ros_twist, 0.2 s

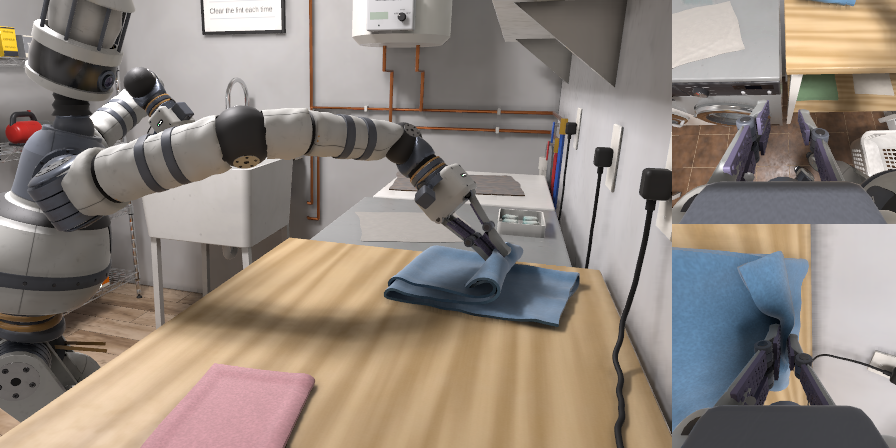R 611 -536 66, 36 -65 -67, 34 -58 74, 8. L 295 16 144, 48 -49 -73, -72 -70 0, 37. Camera 34 -1125 322, 43 86 -26, 89 -45 1

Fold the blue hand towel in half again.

right_twist: {linear: {x: 0.033, y: -0.055, z: -0.035}, angular: {x: 0.00, y: 0.00, z: 0.00}}
right_gripper: {position: 0.005}
left_twist: {linear: {x: 0.000, y: 0.000, z: 0.000}, angular: {x: 0.00, y: 0.00, z: 0.00}}
left_gripper: {position: 0.037}
